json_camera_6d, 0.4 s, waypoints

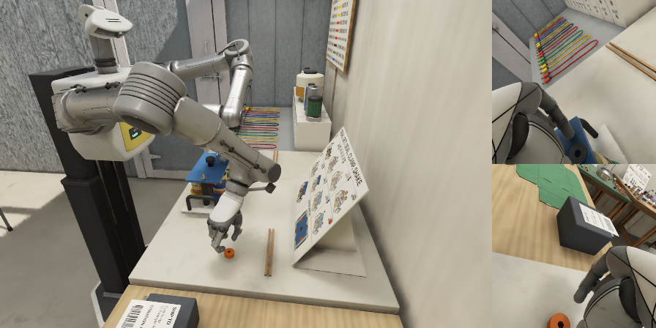R -49 226 741, 2 89 46, -62 37 -69, 19, tips 16 26 122, 17 75 123, 7 47 80, -11 43 71. L -79 -25 1051, 2 89 46, -14 46 -88, 19, tips 16 -26 122, 17 -76 123, 7 -47 79, -11 -44 71. Base. Camera 583, -2 -89 -46
{"right": {"position": [-0.049, 0.226, 0.741], "rotation": [0.786, 0.267, -0.558, -0.618, 0.370, -0.694], "gripper": 0.019, "thumb": [0.016, 0.026, 0.122], "index": [0.017, 0.075, 0.123], "middle": [0.007, 0.047, 0.080], "ring": [-0.011, 0.043, 0.071]}, "left": {"position": [-0.079, -0.025, 1.051], "rotation": [0.991, 0.042, -0.131, -0.136, 0.457, -0.879], "gripper": 0.019, "thumb": [0.016, -0.026, 0.122], "index": [0.017, -0.076, 0.123], "middle": [0.007, -0.047, 0.079], "ring": [-0.011, -0.044, 0.071]}, "base": [0.000, 0.000, 0.000]}

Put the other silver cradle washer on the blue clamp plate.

{"right": {"position": [-0.049, 0.226, 0.741], "rotation": [0.786, 0.266, -0.558, -0.618, 0.370, -0.694], "gripper": 0.019, "thumb": [0.016, 0.026, 0.122], "index": [0.017, 0.075, 0.123], "middle": [0.007, 0.047, 0.080], "ring": [-0.011, 0.043, 0.071]}, "left": {"position": [-0.080, -0.020, 1.054], "rotation": [0.990, 0.041, -0.131, -0.136, 0.456, -0.880], "gripper": 0.021, "thumb": [0.016, -0.025, 0.123], "index": [0.017, -0.076, 0.124], "middle": [0.007, -0.047, 0.079], "ring": [-0.011, -0.044, 0.071]}, "base": [0.000, 0.000, 0.000]}
